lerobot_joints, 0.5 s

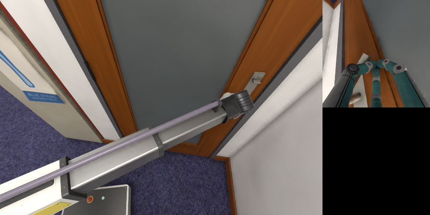R joints 69 216 214 31 -64 -88, 500 -875 948, 59 -26 -77, 81 27 52, 3, tips 0 -8 146, 8 5 147, -9 5 147. Torso joints 656. Camera 55 -494 1542, 60 -5 -80, -10 -100 -1
{"j1.pos": 69.4, "j2.pos": 215.7, "j3.pos": 214.1, "j4.pos": 30.9, "j5.pos": -63.6, "j6.pos": -88.3, "grip.pos": 2, "thumb_x.pos": 0.0, "thumb_y.pos": -7.9, "thumb_z.pos": 146.1, "index_x.pos": 8.4, "index_y.pos": 5.1, "index_z.pos": 146.7, "middle_x.pos": -8.6, "middle_y.pos": 5.3, "middle_z.pos": 146.8, "t1.pos": 655.9}

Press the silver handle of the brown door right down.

{"j1.pos": 71.0, "j2.pos": 204.1, "j3.pos": 202.5, "j4.pos": 42.7, "j5.pos": -59.0, "j6.pos": -79.5, "grip.pos": 9, "thumb_x.pos": 0.0, "thumb_y.pos": -23.1, "thumb_z.pos": 151.6, "index_x.pos": 8.1, "index_y.pos": 4.6, "index_z.pos": 146.6, "middle_x.pos": -8.4, "middle_y.pos": 4.8, "middle_z.pos": 146.7, "t1.pos": 655.6}
